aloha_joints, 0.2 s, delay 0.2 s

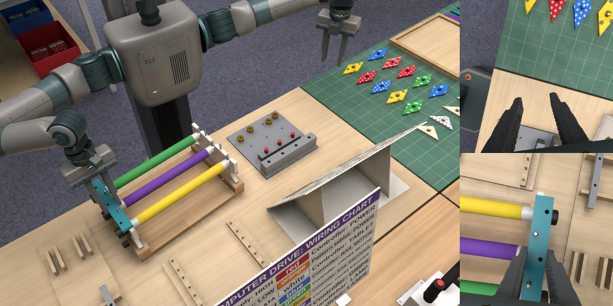R joints 106 67 -85 122 -84 94 47, 523 -355 1008, 24 4 -97, 16 -99 0, 29. L joints 121 83 -89 117 110 -116 -21, 397 498 1060, 0 0 -100, 87 50 0, 45. Torso joints 599. Base. Camera 1224 -318 1902, -58 28 -76, 49 87 -6
[2.118, 1.443, -1.552, 2.040, 1.912, -2.031, -0.371, 0.35, 1.856, 1.174, -1.478, 2.134, -1.464, 1.644, 0.815, 0.23, 0.599, 0.000, 0.000, 0.000]

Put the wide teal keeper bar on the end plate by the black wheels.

[2.118, 1.443, -1.552, 2.040, 1.912, -2.032, -0.372, 0.35, 1.855, 1.179, -1.476, 2.135, -1.465, 1.638, 0.813, 0.34, 0.599, 0.000, 0.000, 0.000]
